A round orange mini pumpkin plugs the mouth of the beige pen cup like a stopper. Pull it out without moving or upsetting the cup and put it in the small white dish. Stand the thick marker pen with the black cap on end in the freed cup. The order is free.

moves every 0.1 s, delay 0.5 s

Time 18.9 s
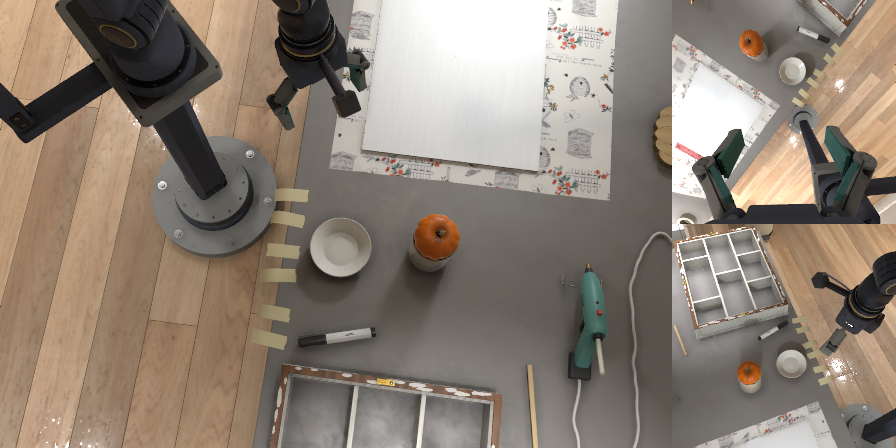C574 R495716350510599486413502450096e424638387

hold
R503504499
R508509498
R516518497497501499500
R523527495493502497500
R526531493490504496500
R527531493487505495500
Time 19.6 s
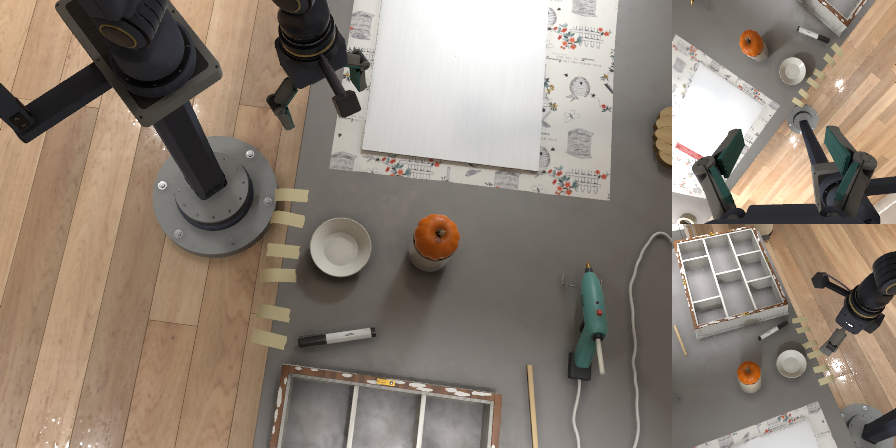C574 R496717350510599486413502450096e425638387

R527530494485505494500
R526529495485505493500
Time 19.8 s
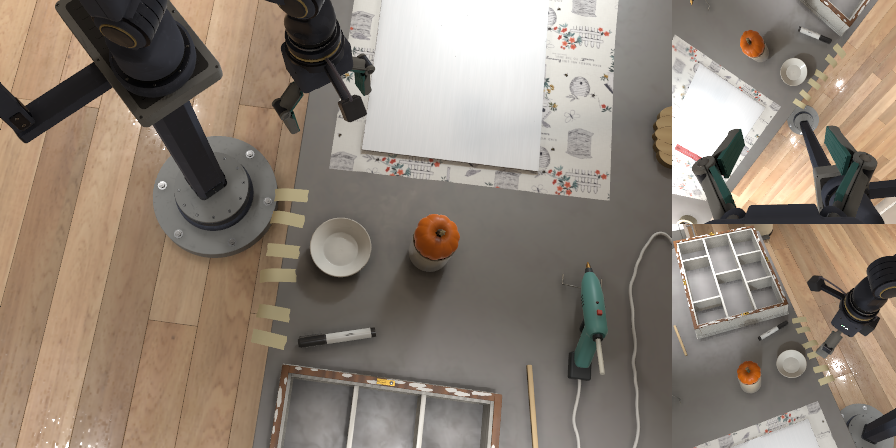C574 R499720349510598484413501450096e429638386

R525529495485505493500
R525530495485505493500
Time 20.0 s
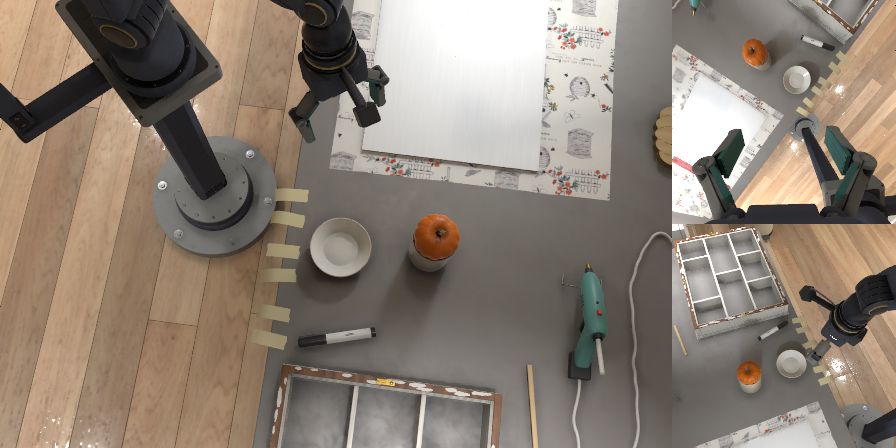C574 R505727347512596477412500453096e435639384

R525530496485505493500
R525529495484505494500e549523510
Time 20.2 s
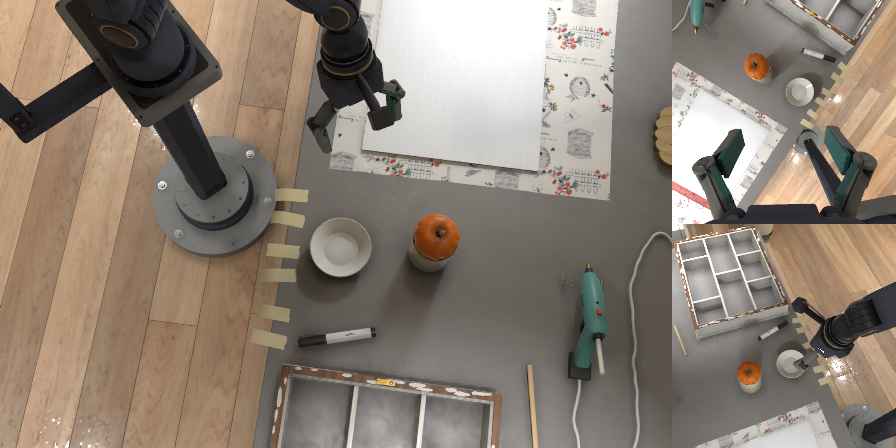C574 R511734346515593466410498457096e443640383

R525530493484505494500e549528504
R526532491485505493500e549534500
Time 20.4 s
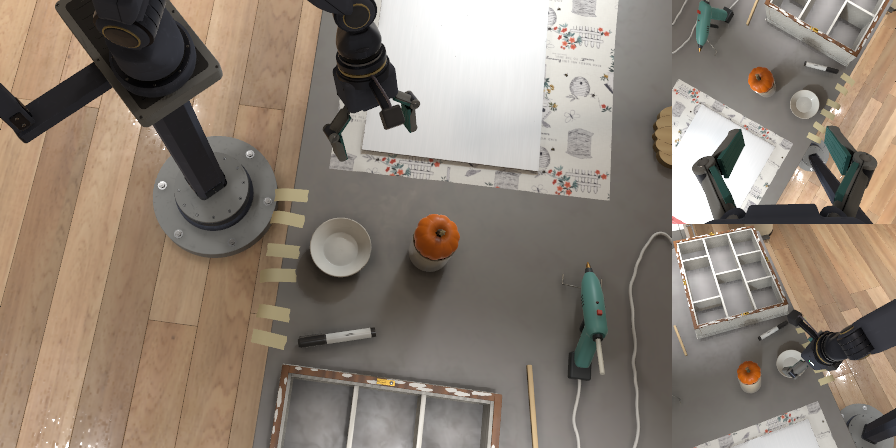C574 R516741345517587455408498461096e451642383

R525534488488504494500e546537500
R522535487492502496500
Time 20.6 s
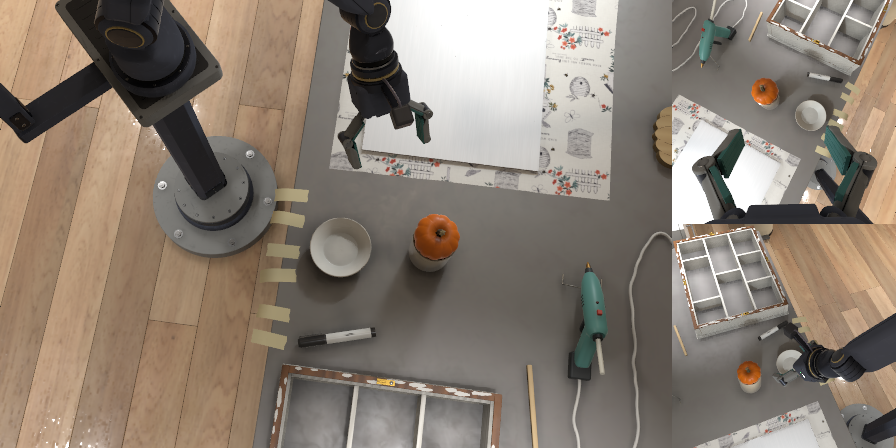C574 R522748344519581445407498465096e462646385

R516530488496501497500
R509522491
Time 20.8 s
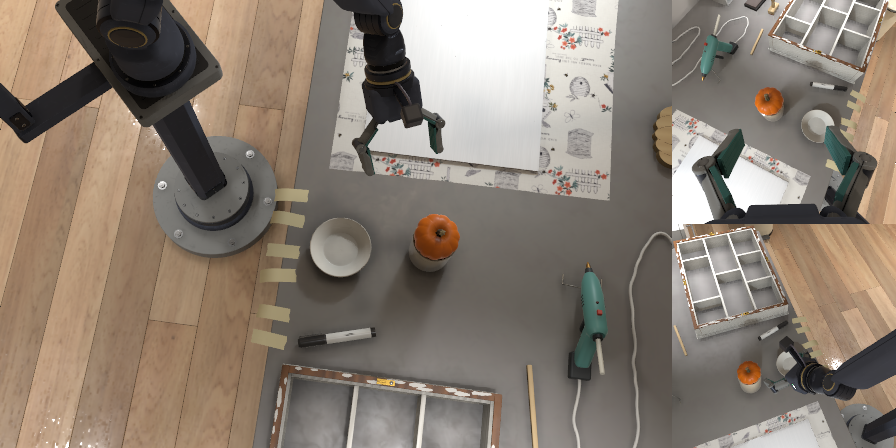C574 R527754342520573434405497469096e473652386

R504513494
hold
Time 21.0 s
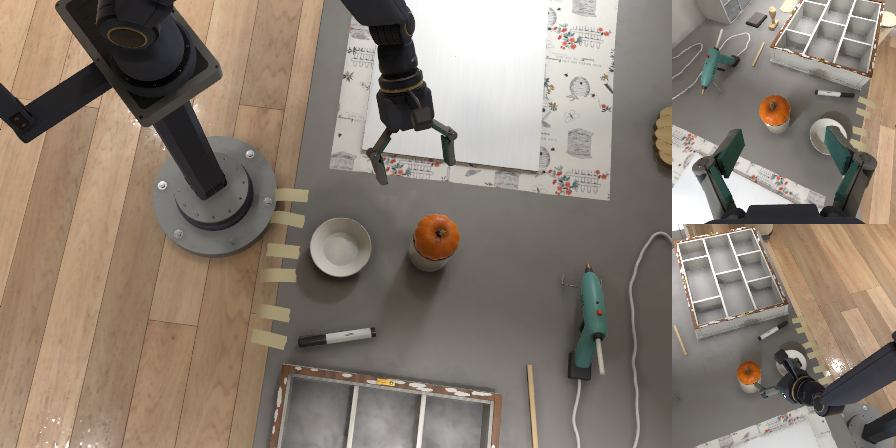C574 R533762340520566427404499472096e483660386

hold
R500501499499500500500
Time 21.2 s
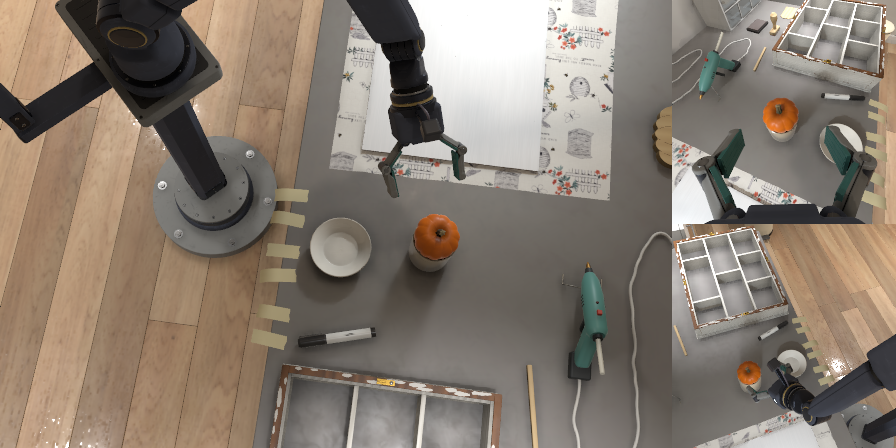C574 R536769337520563425404500473096e490667386

R502505495
R504510490500500500500
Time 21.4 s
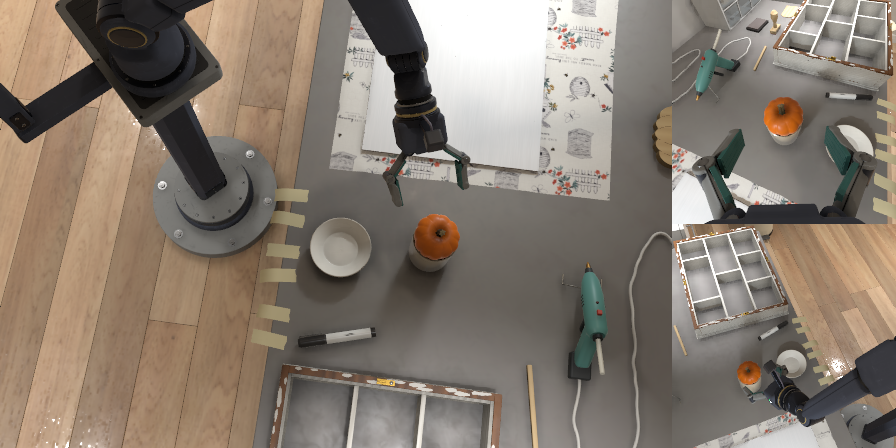C574 R537772336521562425404500473096e492670386

R506517483
R507521479
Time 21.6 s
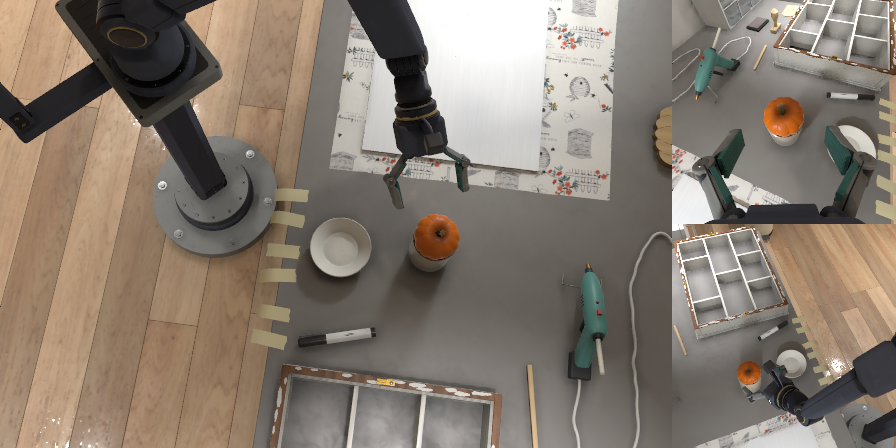C574 R537772335521563425404500473096e492670386

R507518482
R505514486
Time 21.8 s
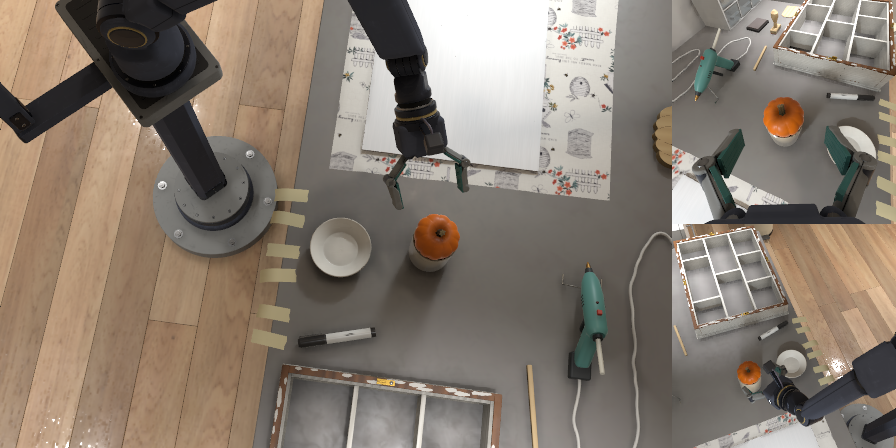C574 R538773335521562424404500473096e493671385

R504511488
R503508491
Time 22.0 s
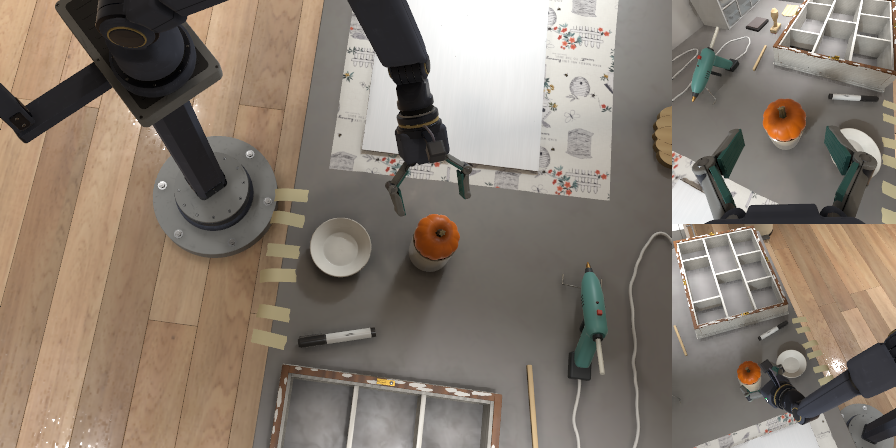C574 R539777331521562424404500473096e495675384

R501505496
hold
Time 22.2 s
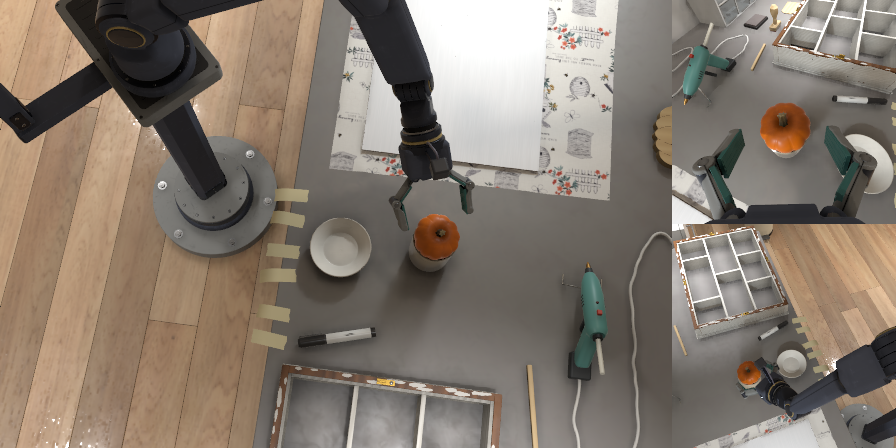C574 R541781327521562424404500473096e498679381

hold
hold
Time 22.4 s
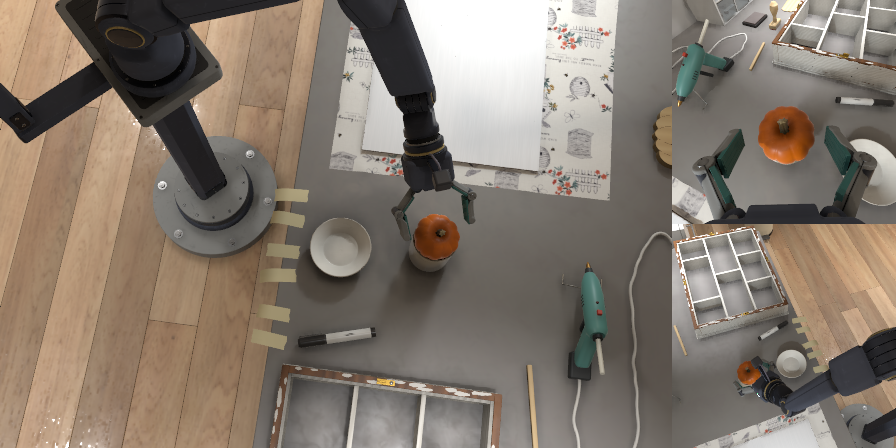C574 R542784324521562424404500473096e499682380

R500500500500500500460
R500500500500500500460
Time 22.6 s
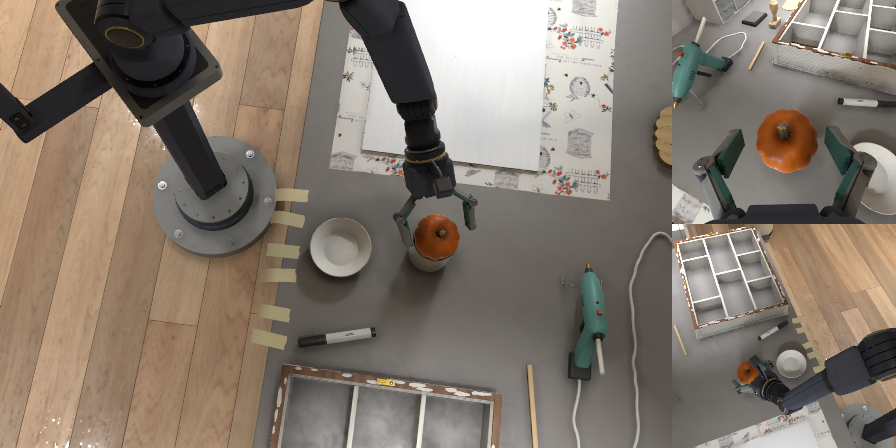C574 R542785323521562424404500473096e500683379

R500500500500500500460
hold
R500500500500500500460
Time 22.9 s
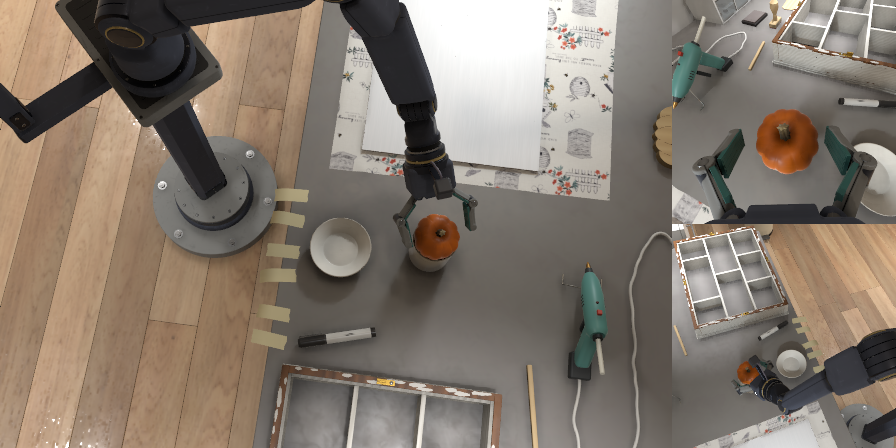C574 R542785323521562424404500473096e500683379

R500500500500500500460
R500500500500500500460
R501500500500499500460
R501500500500499500490
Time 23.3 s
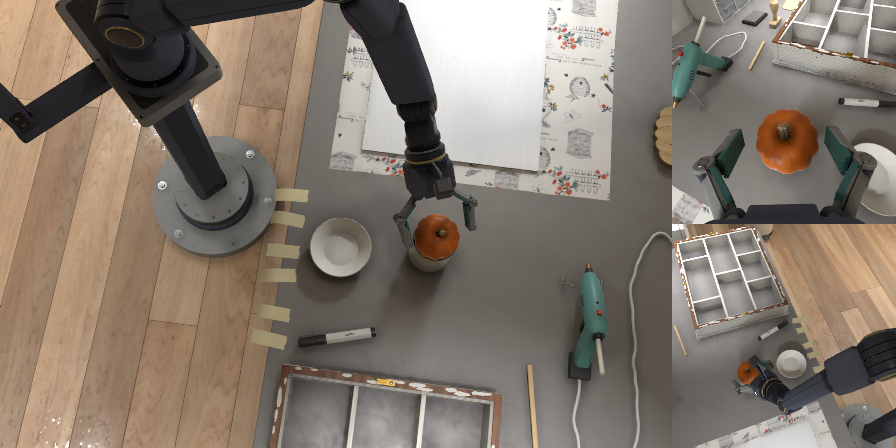C574 R542785323521562424404500473092e500683379

R500500500500500500490
R500500500500500500490
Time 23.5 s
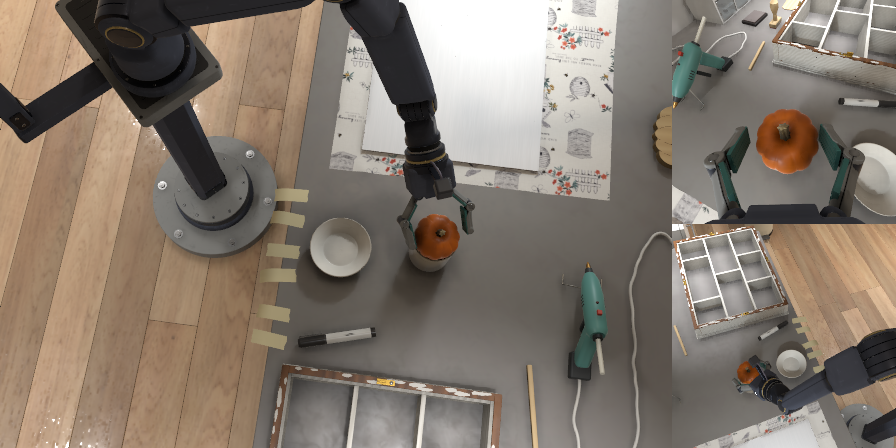C574 R542785323521562424404500473077e500683379

hold
hold
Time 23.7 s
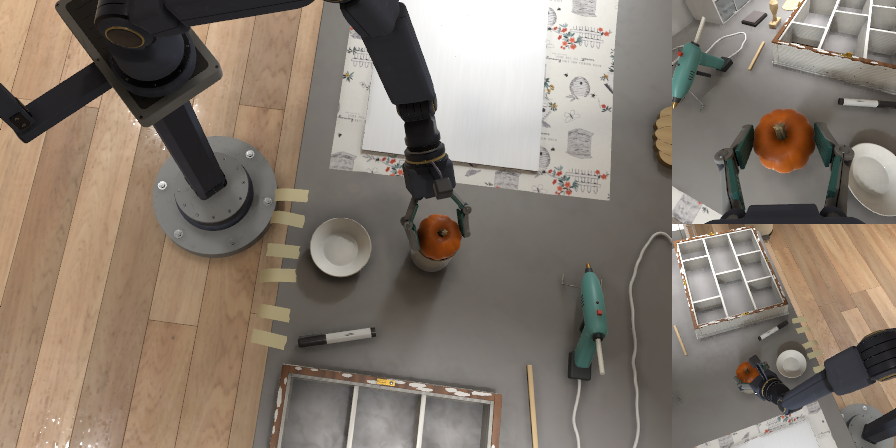C574 R542785323521562424404500473073e500683379

hold
hold
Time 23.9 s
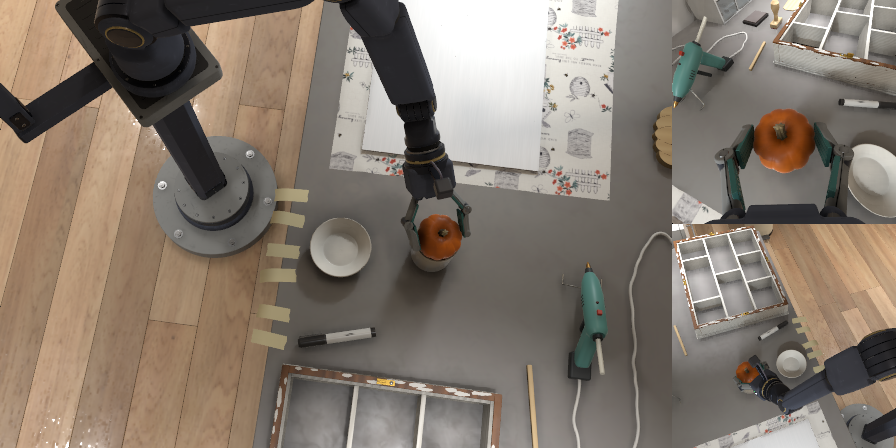C574 R542785323521562424404500473073e500683379

hold
R500500500
R500499500
R499499500
R499498500
R500498500
hold
R501498500
hold
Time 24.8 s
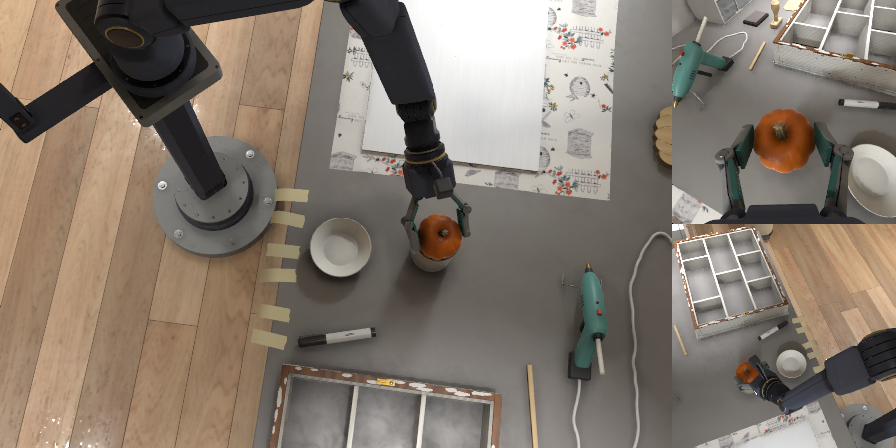C574 R542785323521562424404499472073e500682379

R500497500
hold
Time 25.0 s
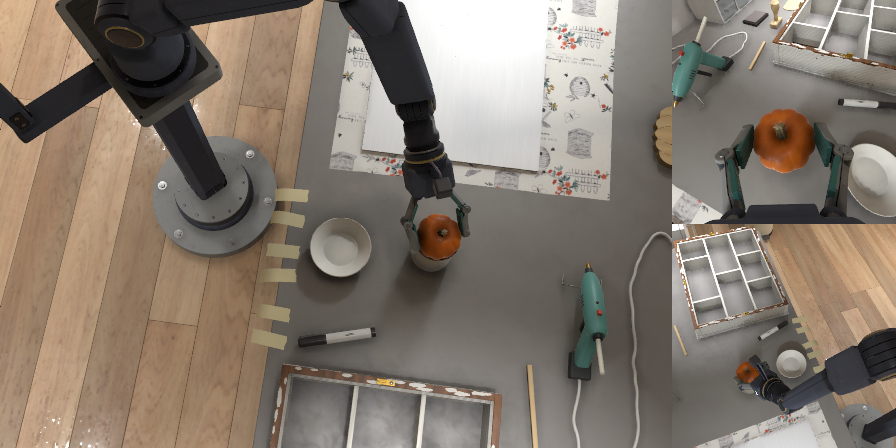C574 R542785323521562425404500472073e499682379

hold
R500499500
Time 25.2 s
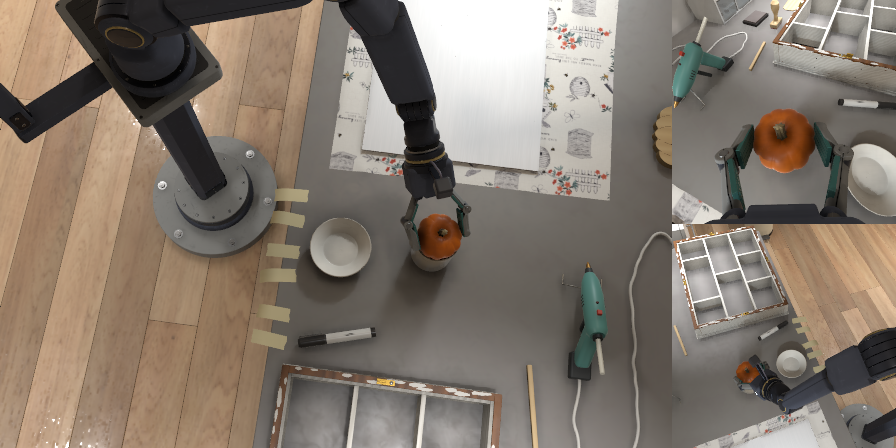C574 R542785323521562425404500473073e499682379

R500498500
R500498500
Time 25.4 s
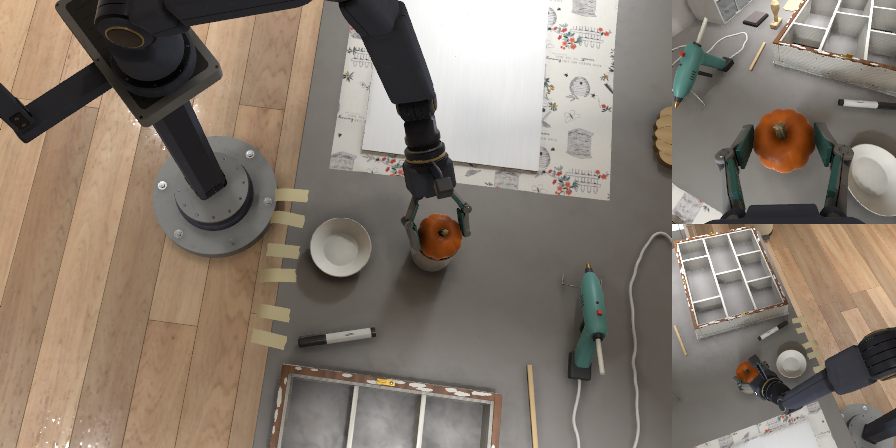C574 R542784323521562425404500473073e499682379

R500497500
R500494499
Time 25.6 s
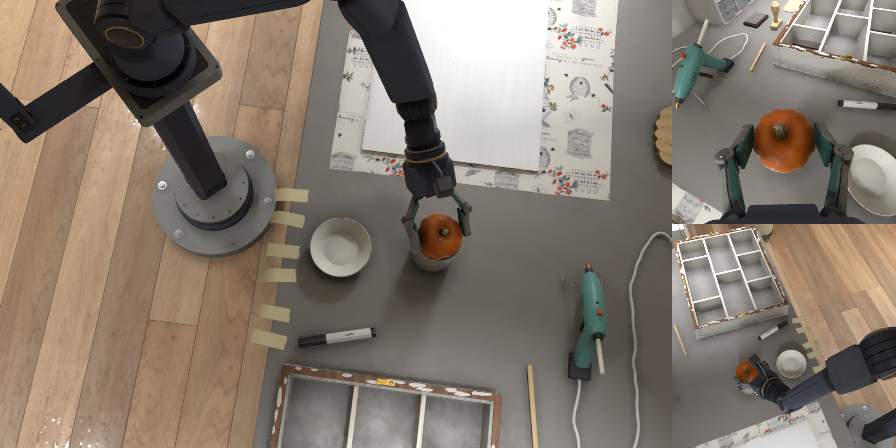C574 R542784323521562424404500473073e499682379

R499491499
R499489500
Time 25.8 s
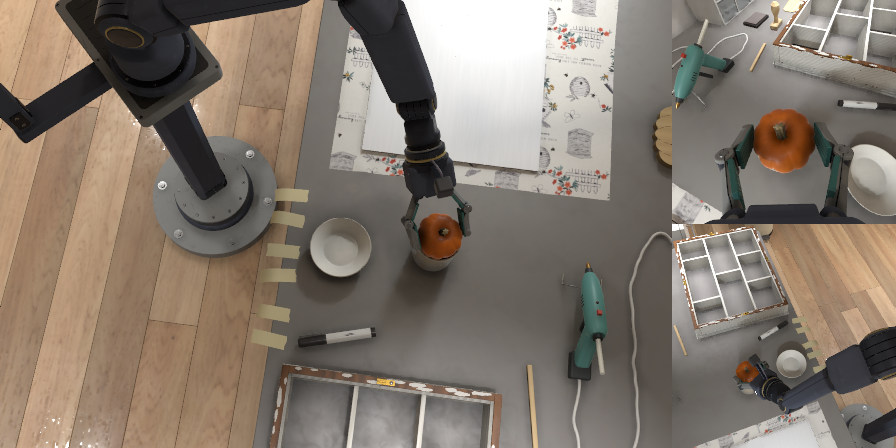C574 R542783323521562424404500473073e499681379

R500489500
R501490500
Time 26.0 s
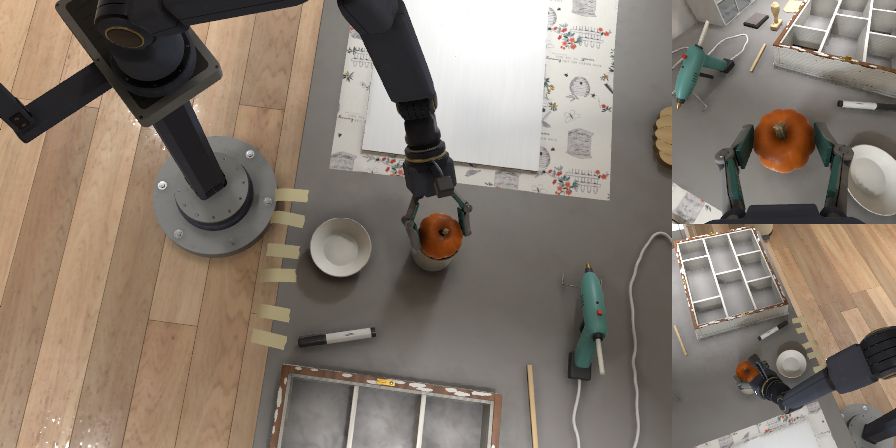C574 R542783323521562424404500473073e499681379

R501492500
R501495501
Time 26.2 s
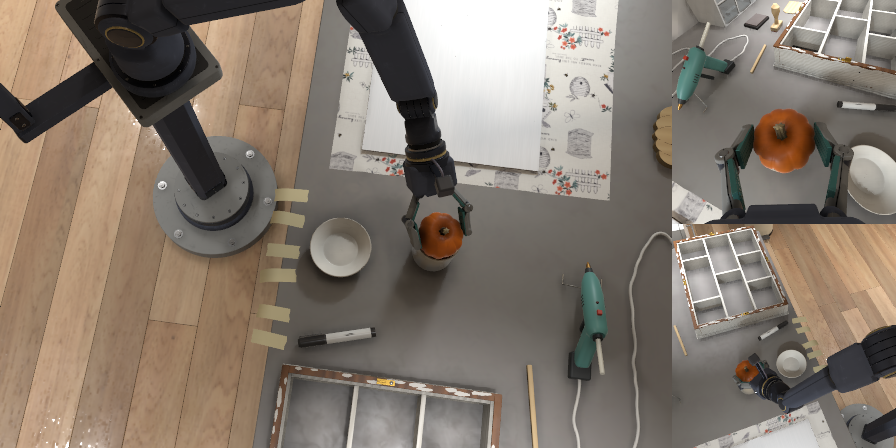C574 R542781323521562424404500472073e498679379

R500498500
R500500500
